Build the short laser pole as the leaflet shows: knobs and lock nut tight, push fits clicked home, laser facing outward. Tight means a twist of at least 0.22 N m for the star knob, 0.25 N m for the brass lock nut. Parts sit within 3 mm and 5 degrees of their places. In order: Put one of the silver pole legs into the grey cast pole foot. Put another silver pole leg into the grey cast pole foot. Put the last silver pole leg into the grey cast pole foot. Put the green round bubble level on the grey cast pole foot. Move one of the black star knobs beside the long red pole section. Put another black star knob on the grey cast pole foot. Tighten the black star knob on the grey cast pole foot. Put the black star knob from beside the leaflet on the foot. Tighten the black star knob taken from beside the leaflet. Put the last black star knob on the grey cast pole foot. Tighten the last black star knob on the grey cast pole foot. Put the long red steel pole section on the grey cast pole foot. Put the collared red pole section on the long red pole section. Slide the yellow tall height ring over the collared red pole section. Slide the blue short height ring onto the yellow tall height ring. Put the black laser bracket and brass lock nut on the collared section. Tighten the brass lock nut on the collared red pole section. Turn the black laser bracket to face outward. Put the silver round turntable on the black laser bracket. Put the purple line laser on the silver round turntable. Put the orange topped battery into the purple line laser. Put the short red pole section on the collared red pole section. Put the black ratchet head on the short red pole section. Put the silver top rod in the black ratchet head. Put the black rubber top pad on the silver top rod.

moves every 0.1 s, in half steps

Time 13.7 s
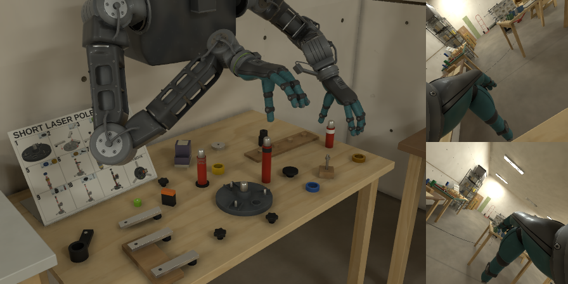C526 R537592490533582454550443435096t515488623i521606624m504606625r487607622e437617501 L585630555500600500437500578096t515512623i521394624m504394625r487393622e580589666

hold
hold
hold
hold
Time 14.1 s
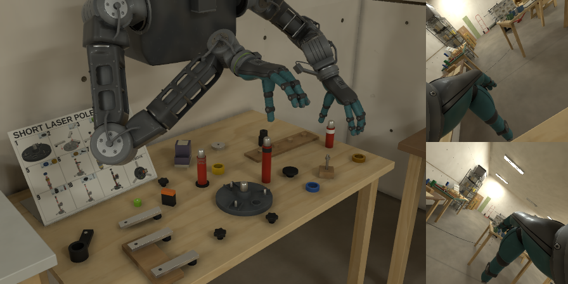C526 R537592490533583454550444435096t515488623i521606624m504606625r487607622e437617501 L585630556500600500437500578096t515512623i521394624m504394625r487393622e580589666

hold
hold
hold
R493508497499494506500t500504501i500496501m500495500r500495500
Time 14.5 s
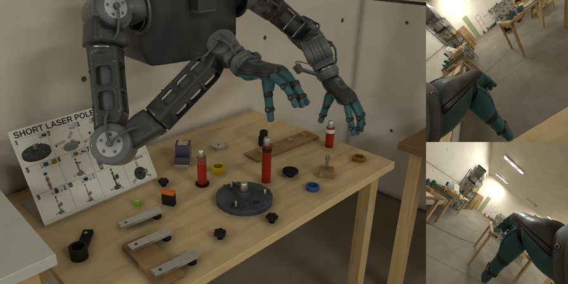C526 R537592490533583455551444435096t515488623i521606624m504606625r487607622e437617501 L585630556500600500437500578096t515512623i521394624m504394625r487393622e580589666

R488516496499486510500t500511501i500488501m500488500r500488500
R481524493499478517500t500512501i500486501m500488500r500488500
R478530490498472520500t500513500i500489500m500488500r500488500
R476530491498470520500t500512500i500489500m500488500r500488500
